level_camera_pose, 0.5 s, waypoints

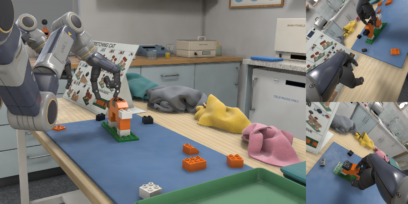R -140 213 1061, 1 100 1, 92 -2 39, 25, tips 15 19 125, 14 74 125, 7 44 74, -10 40 65, -21 39 60. L -330 216 1220, 1 100 0, -100 1 0, 25, tips 15 -19 124, 15 -75 125, 6 -44 74, -10 -40 66, -21 -39 59. Base. Camera 338, 0 22 98, 100 -2 0
R465553515501600501592498539025t500500500i500500500m500500500r500500500l500500500 L418554555501600500400501500025t500500500i500500500m500500500r500500500l500500500 B500500500

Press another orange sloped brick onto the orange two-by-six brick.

R465557515500600500592500539024i501499501 Lt501500500
